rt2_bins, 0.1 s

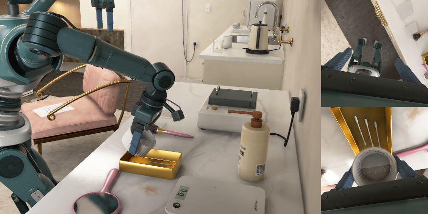R 272 -510 986, -21 22 -95, -71 -71 0, 89. L 352 -16 1255, 0 0 -100, 0 -100 0, 110. Camera -92 -1333 1410, 44 84 -33, 89 -46 0

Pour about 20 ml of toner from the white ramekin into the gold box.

0 128 128 128 130 130 128 71 128 128 128 128 128 128 0
